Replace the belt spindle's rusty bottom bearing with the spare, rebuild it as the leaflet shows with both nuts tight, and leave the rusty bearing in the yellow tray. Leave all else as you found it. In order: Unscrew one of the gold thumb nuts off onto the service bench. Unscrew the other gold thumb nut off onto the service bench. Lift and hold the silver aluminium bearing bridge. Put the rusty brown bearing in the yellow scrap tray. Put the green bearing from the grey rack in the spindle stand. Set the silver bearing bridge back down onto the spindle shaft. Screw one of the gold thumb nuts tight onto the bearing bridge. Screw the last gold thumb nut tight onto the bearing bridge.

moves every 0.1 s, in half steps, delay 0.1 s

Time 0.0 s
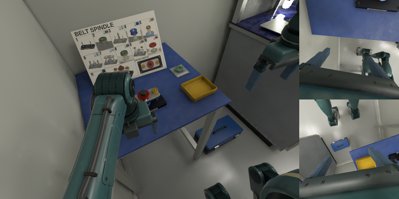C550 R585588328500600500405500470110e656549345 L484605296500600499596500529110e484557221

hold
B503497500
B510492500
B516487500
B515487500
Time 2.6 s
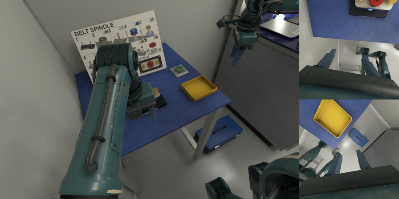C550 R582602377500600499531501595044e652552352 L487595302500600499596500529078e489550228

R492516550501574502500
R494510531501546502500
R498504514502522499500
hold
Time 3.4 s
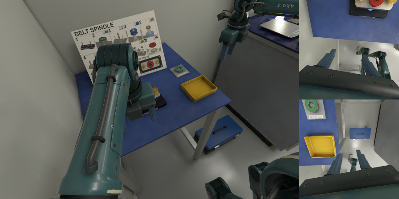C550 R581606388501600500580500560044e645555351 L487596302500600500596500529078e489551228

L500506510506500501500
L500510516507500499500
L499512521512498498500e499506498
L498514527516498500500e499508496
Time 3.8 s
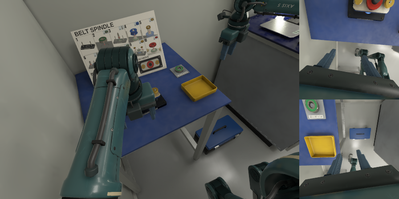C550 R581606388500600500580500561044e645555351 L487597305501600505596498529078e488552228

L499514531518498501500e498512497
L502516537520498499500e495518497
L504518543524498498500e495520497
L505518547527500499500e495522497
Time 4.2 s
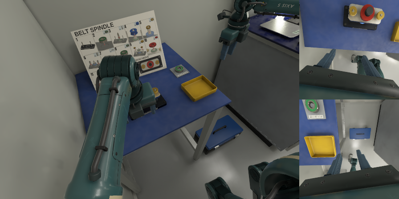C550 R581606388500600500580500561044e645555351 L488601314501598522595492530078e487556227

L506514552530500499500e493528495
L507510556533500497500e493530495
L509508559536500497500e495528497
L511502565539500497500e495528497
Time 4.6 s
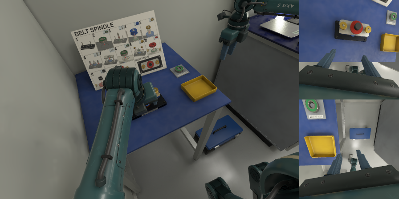C550 R581606388500600500580500561044e645555351 L489604324503591542595484528078e486560227

L515496567540502496500e493536498
L518490567543504496500e494534499
L521482568547504495500e496534501
L525474567550506496500e494542499
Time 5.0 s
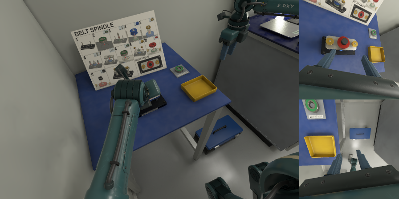C550 R581606388501600500580500561044e645555351 L493602339507573568594473519078e485566227

L527466563552506497500
L532456559554508498500
R500502500 L540448553556510496500
L543440545559512497500
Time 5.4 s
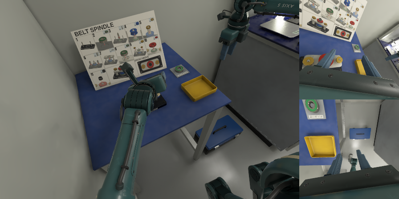C550 R581606388500600500580500561044e645555351 L500594352514541590594466501078e484575228

L550432534560514498500e497540512
L556426522562516501500e497536518
L564416510567520503500e500542526
L575410494572522507500e501548530
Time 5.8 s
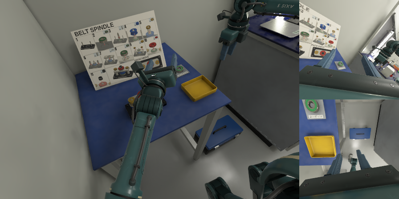C550 R581606388500600500580500561044e645555351 L512578359525495597592471475078e484584231

L591400476579524516500e502550542
L609398457587524525500e505552555
L622406441590524533500e507548566
L627422429590522538500e510540574
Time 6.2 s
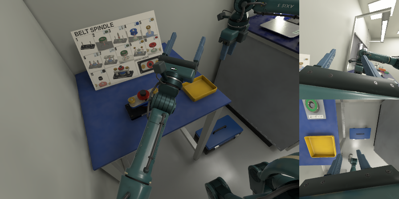C550 R581606388501600500580500561044e645555351 L534556352546446570586508450078e484595240

L630444422587520541500e512530580
R500500500 L630464416586518544500e515520583
L629484415586518544500e516510584
L623506414585518542500e520500586
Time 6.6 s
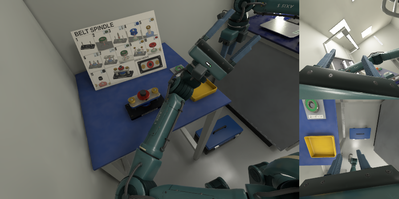C550 R581606388501600500580500561044e645555351 L562545334573434518568564464078e487602258

L617526416584520541500e522492585
L608542421581522540500
L598558427581524540500
L584572435579524542500
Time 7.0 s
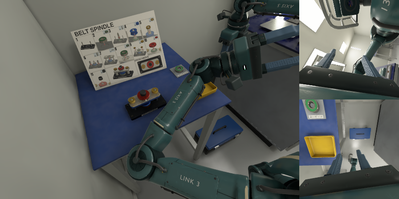C550 R581606388501600500580500561044e645555351 L588552314588463469541591507078e492601276

L571582448577526541500
L557588462574528541500
L544590475571528541500
L531588488568526540500
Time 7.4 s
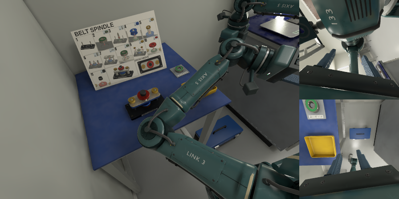C550 R581606388501600500580500561044e645555351 L602571304581516444521582553078e500594293

L518584501564526538500
L507578512560526539500
L500568523554526539500
L495558529553524537500
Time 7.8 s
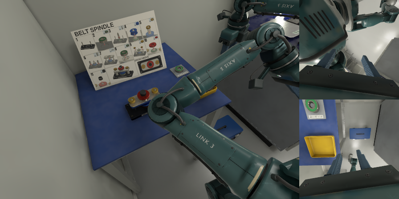C550 R581606388501600500580500561044e645555351 L605589305558563448516553583078e508584304

L492548535549522535500
L489538537543520535500
L487530538539516533500
L487520538537514530500
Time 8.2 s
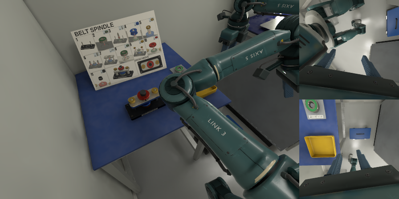C550 R581606388501600500580500561044e645555351 L603599313530590469520526594078e516573310

L488512536533514525500
L488508533527512522500
L488506527522510521500
L492502525519508518500
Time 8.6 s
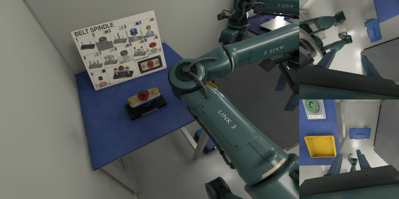C550 R581606388501600500580500561044e645555351 L600602321510599489527508596078e522565313

L492500519516506513500e515490506
L494500512510504510500
L498500507507502505500
hold
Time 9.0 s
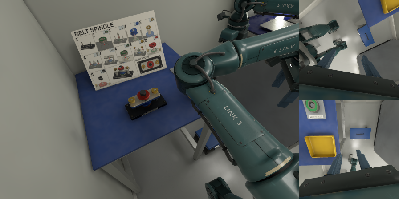C550 R581606388500600500580500561044e645555351 L599602324500600499531500595078e525562314

L500498500
hold
hold
hold
B501500504
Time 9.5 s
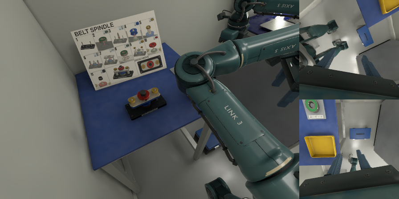C550 R581606388500600500580500561044e645555351 L599602325500600500531500595078e525561314

B503501513
B507503525
B510504536
L498502501 B513505547
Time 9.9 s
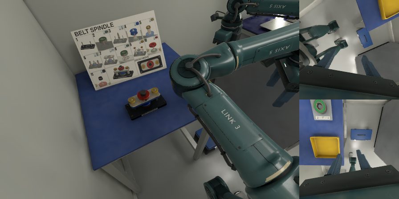C550 R572606388500600500576500565044e640555353 L594602325500600500525500597078e522561312

B515506556
B517507563
B519507569
B520508573
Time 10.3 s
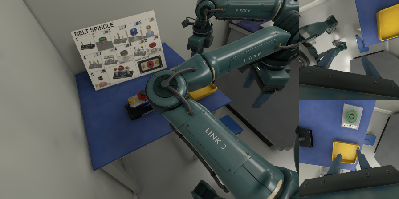C550 R543606383501600500563500577044e618555360 L576602325500600500508500600078e509562300

B520509575
B520509576
B520508574
B518507570
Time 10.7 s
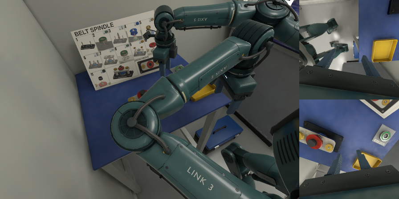C550 R508606369501600500543500590044e586555365 L553602321500600500484500599078e494562281

B517507564
B515506557
B513505549
B511504540
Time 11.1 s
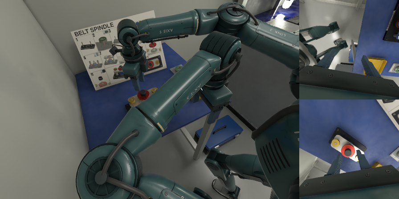C550 R482606352501600500526500597044e559555362 L536602313500600500466500594078e485562262

B508503529
B505502517
hold
hold
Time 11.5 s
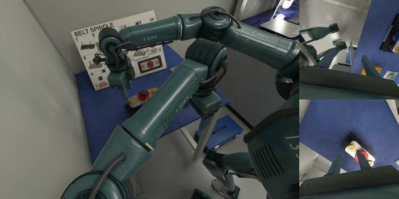C550 R473606344501600500518499598044e546555359 L529602309500600500459500591078e482562252

R502508502 B500500500
R502520502
R504534506500498500500
R505544508500496500500
